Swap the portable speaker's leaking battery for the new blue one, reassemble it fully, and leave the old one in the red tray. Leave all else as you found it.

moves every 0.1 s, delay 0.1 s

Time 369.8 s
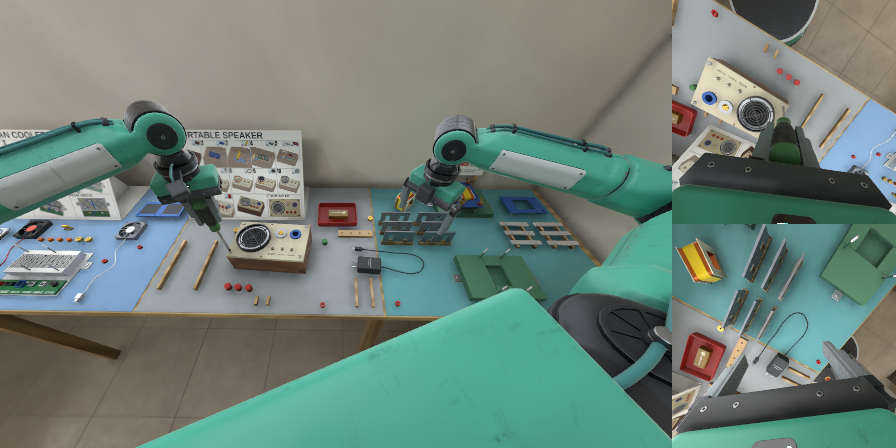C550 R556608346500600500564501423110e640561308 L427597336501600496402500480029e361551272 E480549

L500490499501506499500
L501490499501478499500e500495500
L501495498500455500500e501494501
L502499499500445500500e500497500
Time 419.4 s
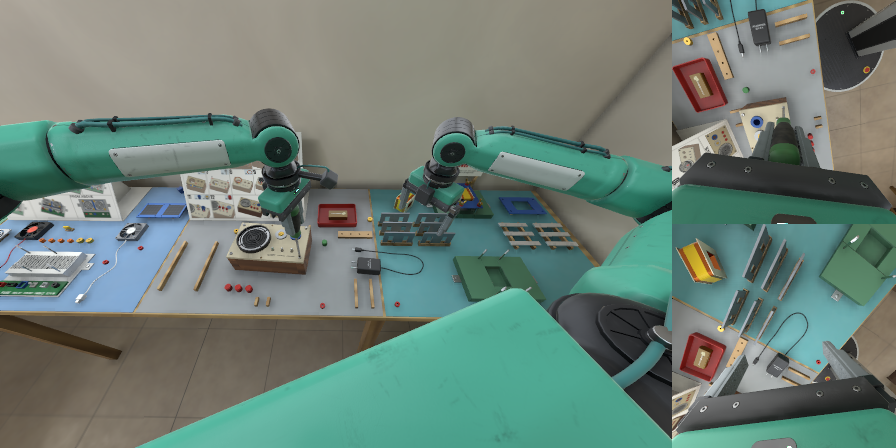C550 R555609346500600500564501423110e640561308 L477599332503600498439500420029e390538295 E480549

L498503497499558500500
L498503498500559500500
L497503498500559499500e501510502
L497503499499558499500
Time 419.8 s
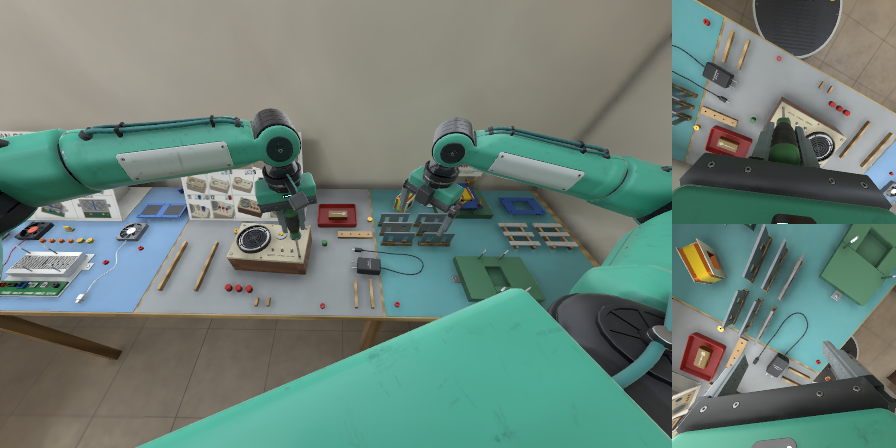C550 R555609346500600500564501423110e640561308 L477599332500600497401499483029e390541296 E480549

L497502499499555499500
L498496499500534499500
L499491499500507499500
L501491498500477499500e501491499
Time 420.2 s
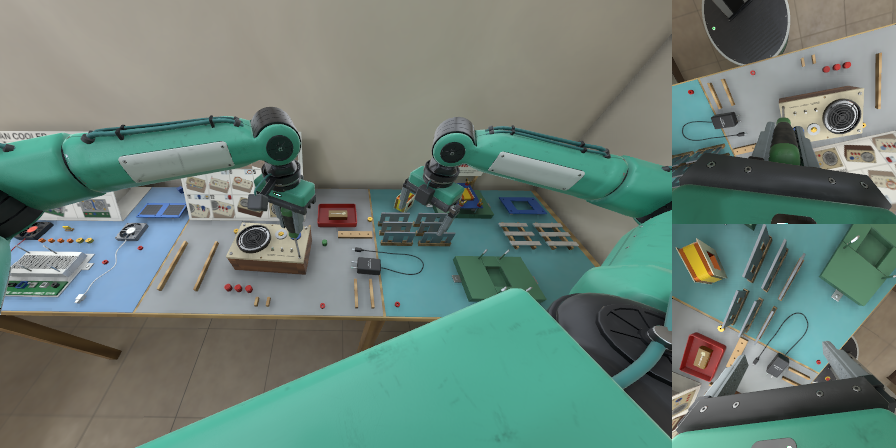C550 R555609346500600500564501423110e640561308 L476598332499600497410500543029e390543296 E480549

L502495497500454500500e501490499
L502497498501445500500e501492499
L502499499501443500500
L501499500500442500500e499492498
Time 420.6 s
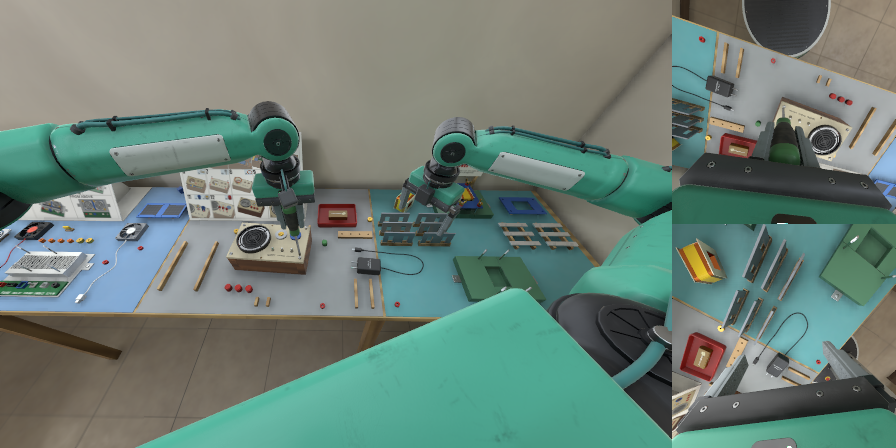C550 R555609346500600500564501423110e640561308 L477597332501600497405500468029e390539295 E480549

L501499500500442500500
L501499500500443500500e501489498
L501499500500444499500
L501498501501443499500
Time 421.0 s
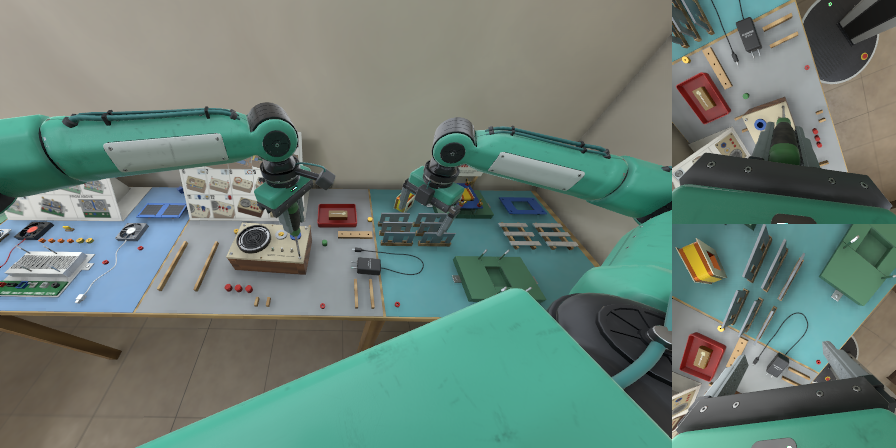C550 R555609346500600500564501423110e640561308 L478597332503600498452500412029e390536294 E480549

L500499501500442500500e502488498
L499499501500443500500
L499498501500442500500e504486498
L498499501500442500500
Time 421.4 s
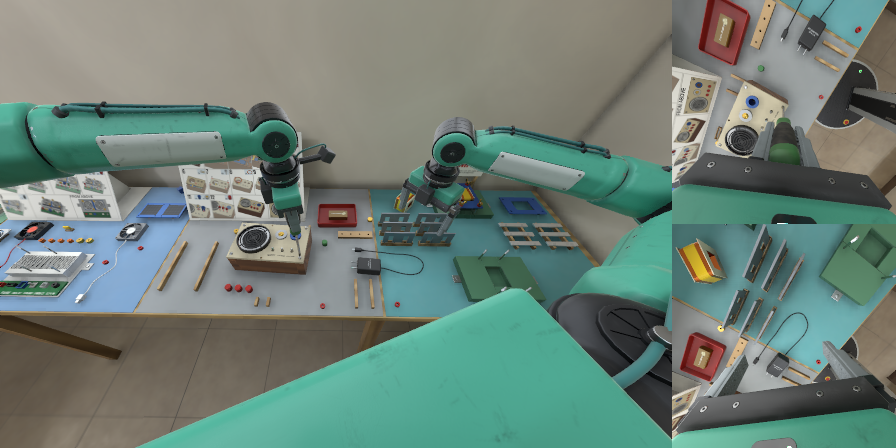C550 R555609346500600500564501423110e640561308 L478597333503600502546500411029e391529293 E480549

L498499501501443500500e506485498
L497499500501443500500
L497498499500443499500e506485497
L497499499500443499500
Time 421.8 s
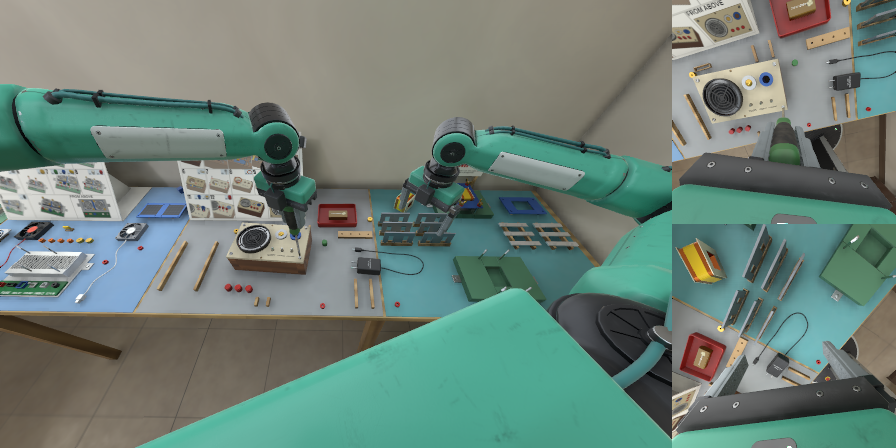C550 R555609346500600500564501423110e640561308 L477596334501600504597500477029e394522292 E480549

L497499499500442500500e509484498
L497500498500442500500
L497499497501443500500e509484497
L497500497501443500500
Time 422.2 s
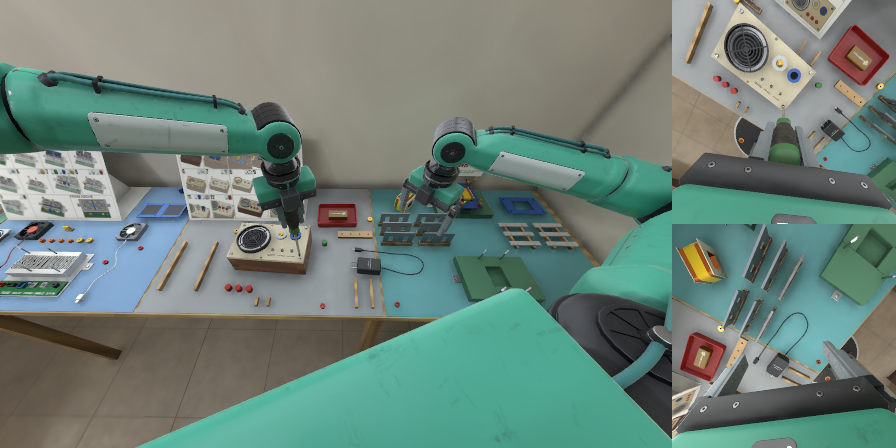C550 R555609346500600500564501423110e640561308 L476597334498600503587500550029e396517291 E480549

L497499497500447500500e510485497
L499499498500466500500
L500499498500488500500
hold
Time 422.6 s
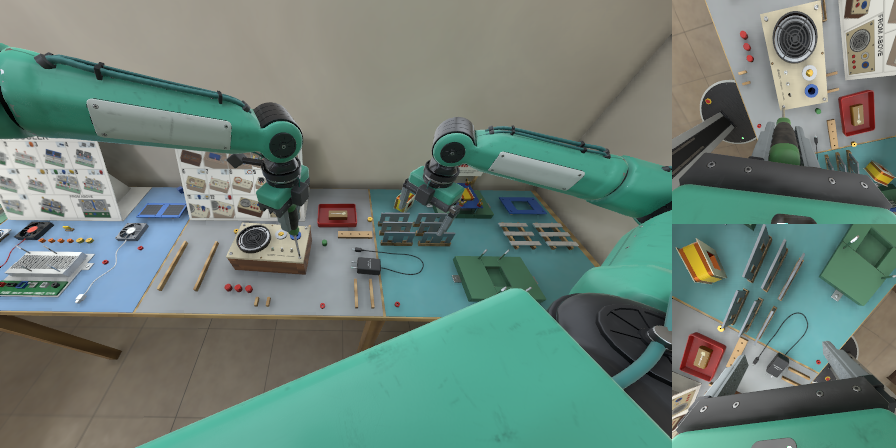C550 R555609346500600500564501423110e640561308 L476597333496600501542500591029e400511289 E480549

hold
L499504498
L499509498501504500500
L500507500501524500500
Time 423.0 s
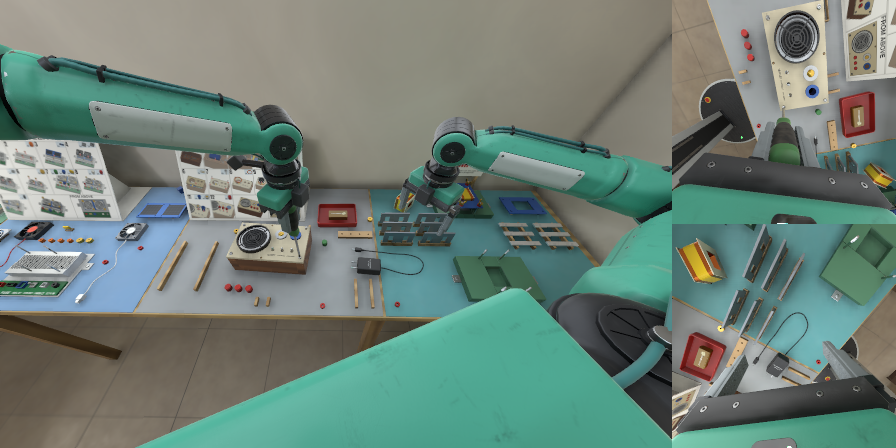C550 R555609346500600500564501423110e640561308 L475598333496600501542500591029e400511290 E480549

L500503500499545500500e492517505
L501502501499556500500
L501502500499558500500e491519505
L502502500500558499500
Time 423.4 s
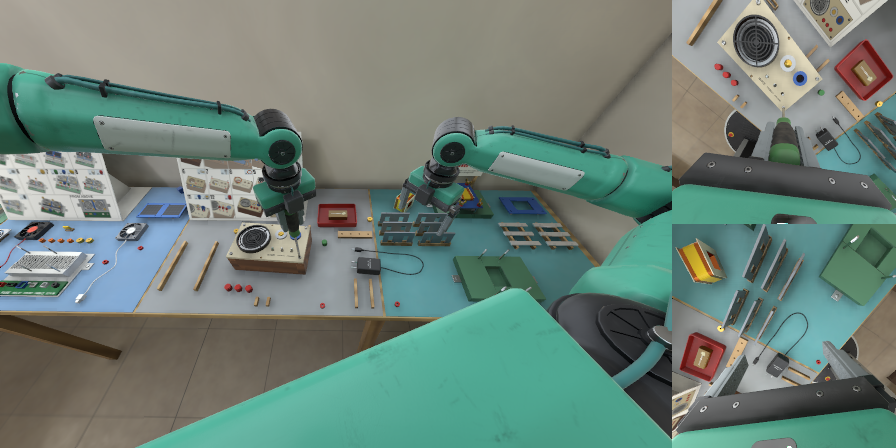C550 R555609346500600500564501423110e640561308 L476599334497600504589501546029e397516291 E480549

L502502499500558499500e492519504
L502502499500559500500
L502503498500558500500
L502503498500558499500e494518503
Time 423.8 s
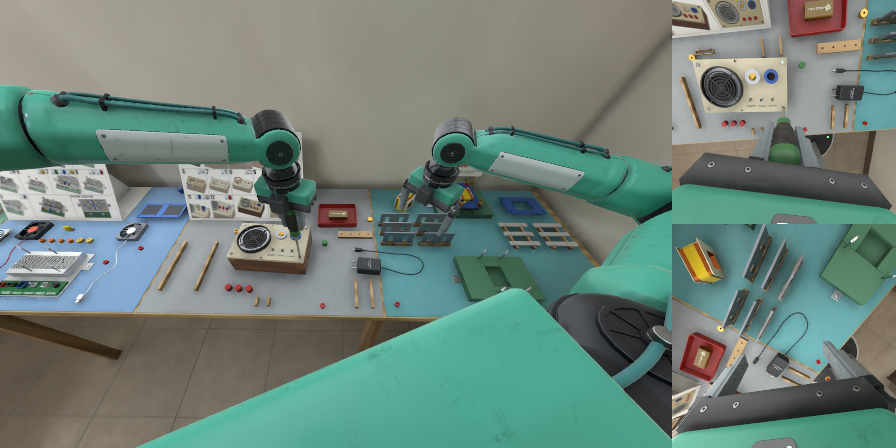C550 R555609346500600500564501423110e640561308 L477599334501600504593501463029e394523293 E480549

L502503497500559499500
L501503497500558499500
L501503497500559499500e495518503
L500503497499558499500
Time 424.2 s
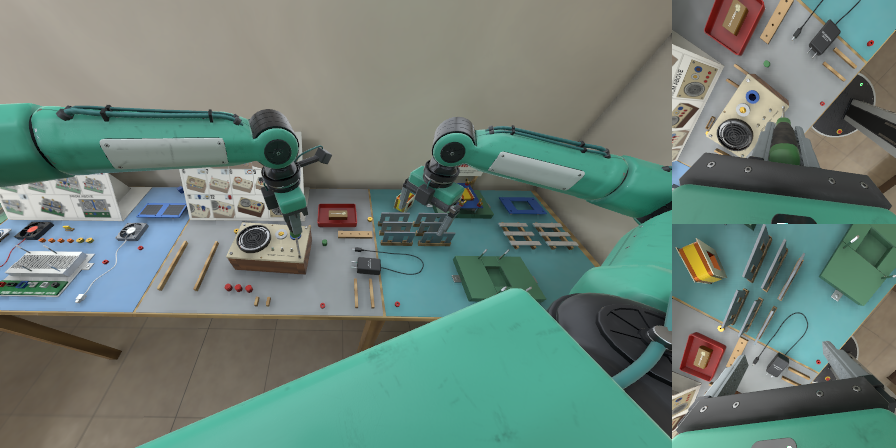C550 R555609346500600500564501423110e640561308 L478599333503600501521501402029e391531294 E480549

L500503496500558499500
L500503496500558499500e498515503
L499503497500558499500e500512503
L499503497499559500500
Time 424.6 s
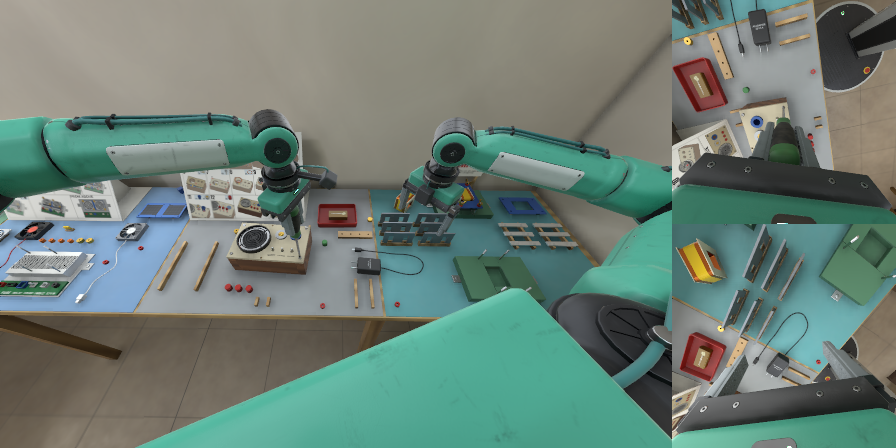C550 R555609346500600500564501423110e640561308 L477599332503600499449500414029e390535295 E480549

L498503497499559500500
L498503497499559499500e499513502
L497503498499559499500
L497503498500558499500e501509502
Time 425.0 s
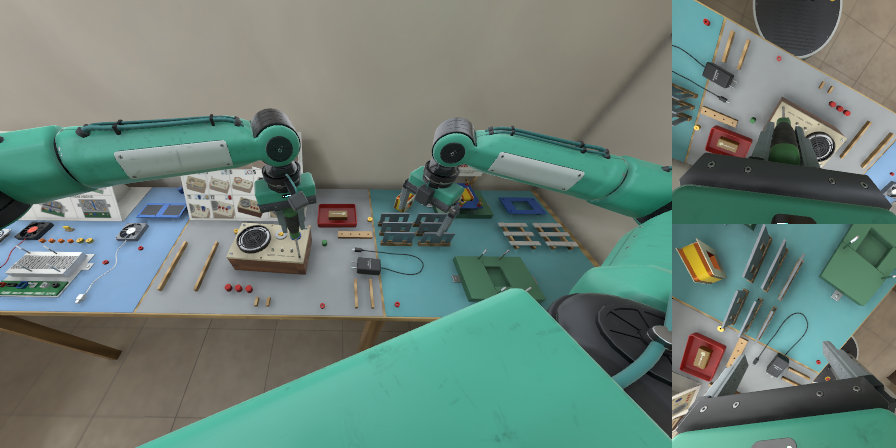C550 R555609346500600500564501423110e640561308 L477599332500600497401500484029e390539296 E480549

L497502499500554499500
L498496499500533500500
L500491499500508500500
L501491498500478500500
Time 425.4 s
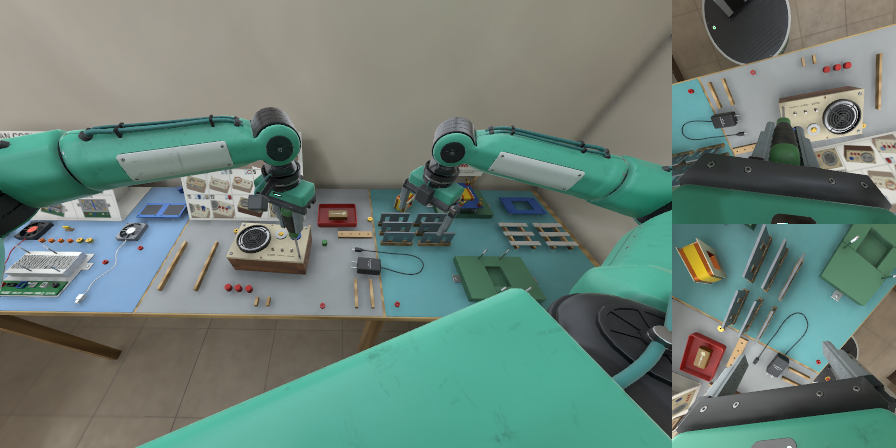C550 R555609346500600500564501423110e640561308 L476598332498600497410500543029e390542296 E480549

L502495497500455499500e501492499
L501498498500445499500e500491498
L501499499500443500500
L502499500500442500500e501492499
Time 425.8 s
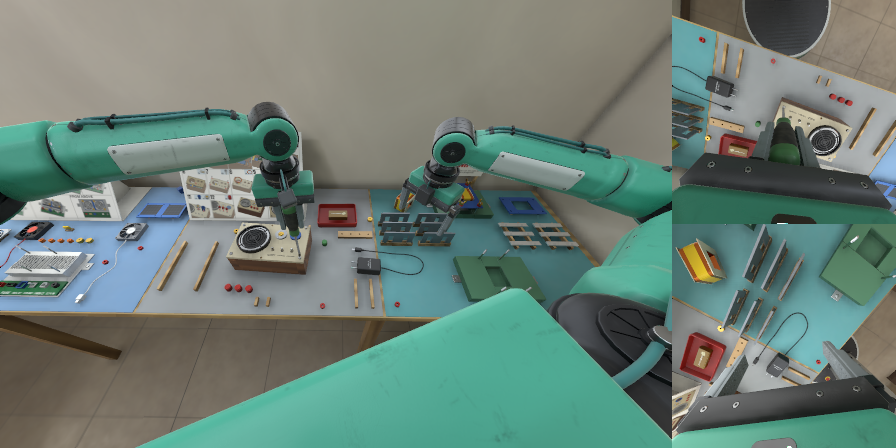C550 R555609346500600500564501423110e640561308 L477597331501600496402501479029e390538295 E480549

L502499500500442500500
L501498500501442500500e501489498
L501498500501443500500e501487497
L500499501500443499500
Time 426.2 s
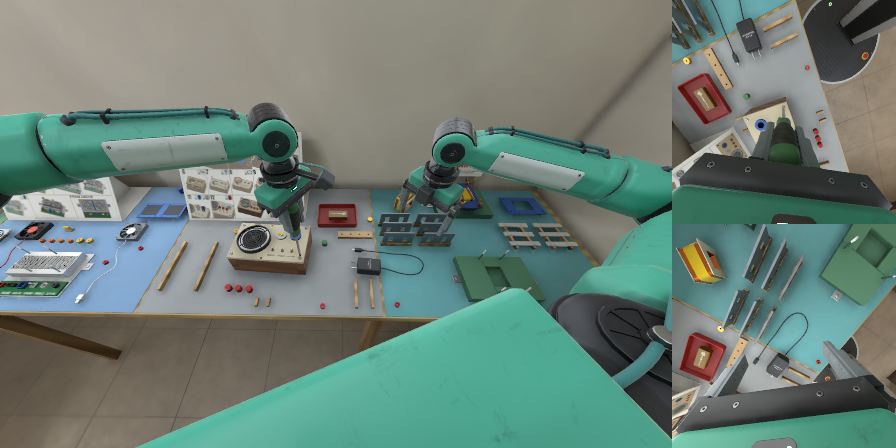C550 R555609346500600500564501423110e640561308 L478597332504600499463501407029e390533294 E480549

L500499501500443499500e503488498
L499499501500443500500
L499498501500442500500e505485498
L498499501500442500500
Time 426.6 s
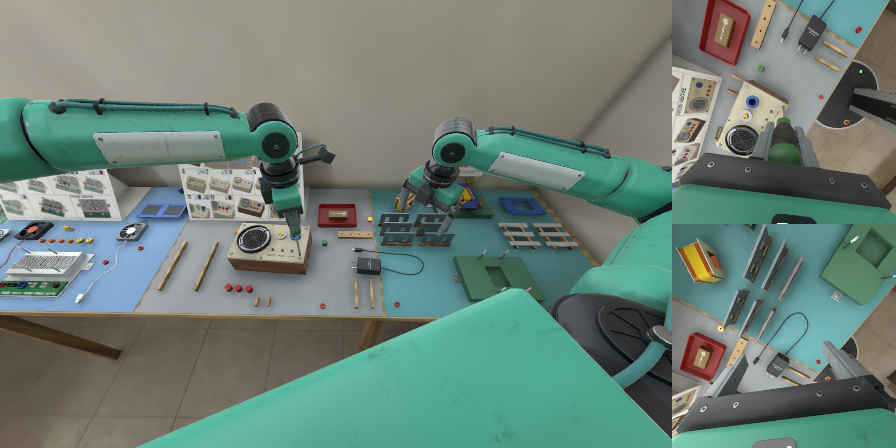C550 R555609346500600500564501423110e640561308 L478597333504600502535500407029e391529293 E480549

L497499501500442500500e506484497
L497499500500443500500
L497498500501442500500e507484497
L497498499501443500500
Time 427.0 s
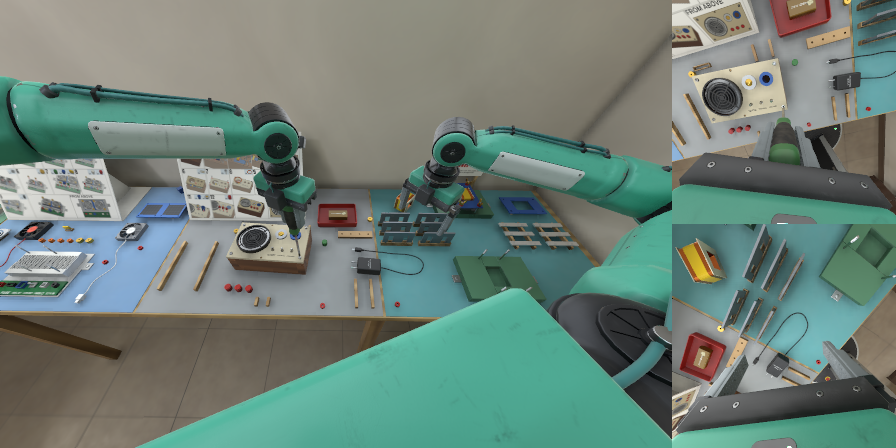C550 R555609346500600500564501423110e640561308 L477597334501600504594500466029e394522292 E480549

L497499498500442499500e509483497
L497500498500442499500
L497500498501443500500e511483497
L497500497500443500500
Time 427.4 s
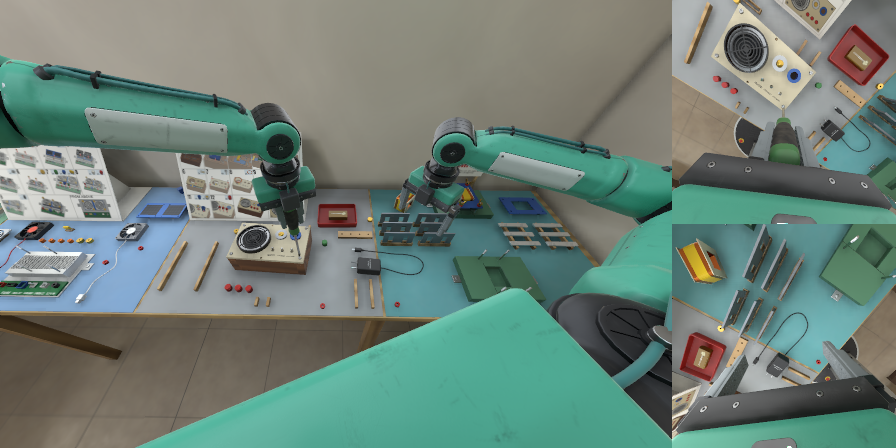C550 R555609346500600500564501423110e640561308 L476597334498600503581500559029e399512290 E480549

L498499496500447500500e512485497
L498499497500466500500e509490498
L499499498501488500500
hold
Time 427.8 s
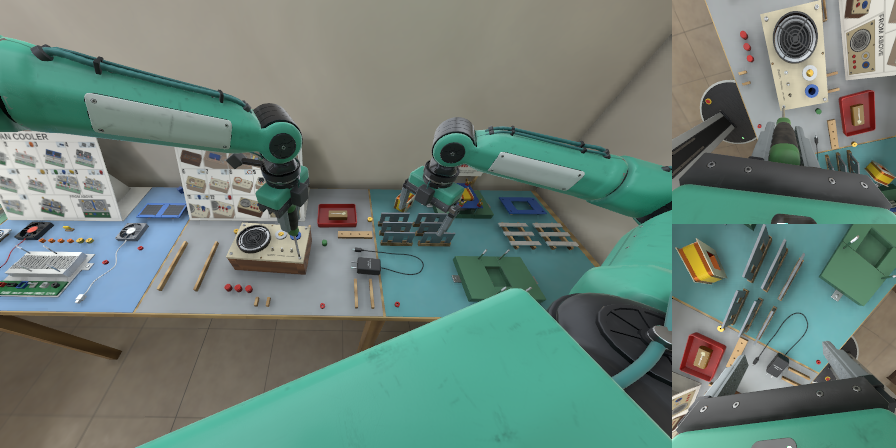C550 R555609346500600500564501423110e640561308 L475597333496600501542500591029e401508289 E480549

L499499499500500500500
hold
hold
L500500498
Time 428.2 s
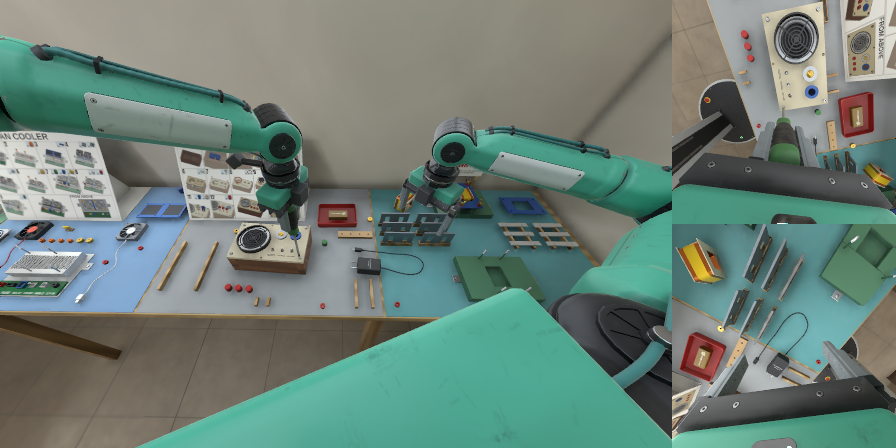C550 R555609346500600500564501423110e640561308 L475597333496600501541500591029e402508288 E480549

L500502499
L500505499
L500507499500503500500
L500505499500523500500
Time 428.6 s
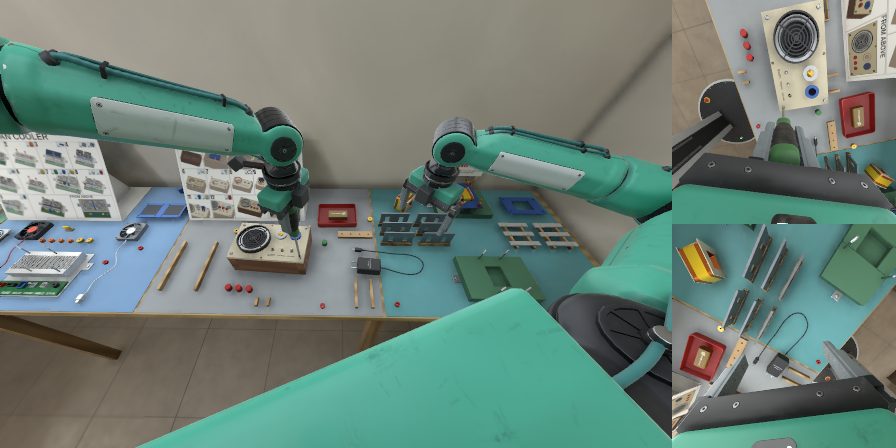C550 R555609346500600500564501423110e640561308 L475599334496600501542500591029e402508289 E480549

L500502500500546499500e490517505
L500502501499557499500
L501502500499557499500
L502502500500559500500e490521505
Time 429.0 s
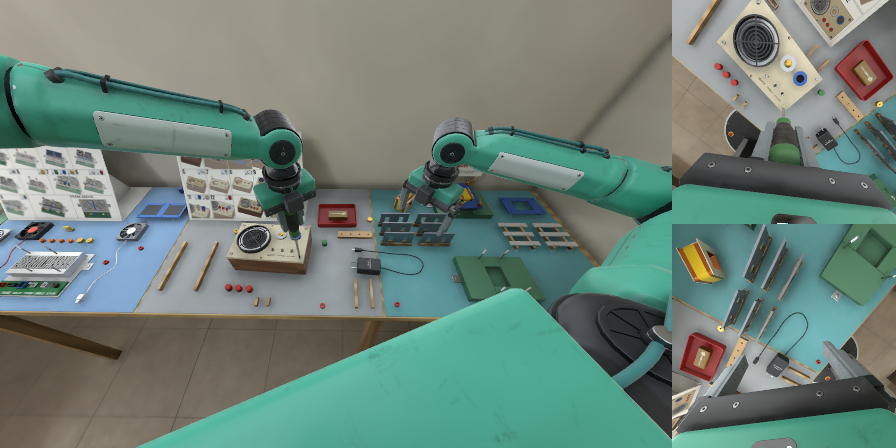C550 R555609346500600500564501423110e640561308 L476599334498600503593500537029e397516291 E480549

L502502499500559500500
L502502499500558499500e492519504
L501502498500558499500
L501502498500558499500e493520504
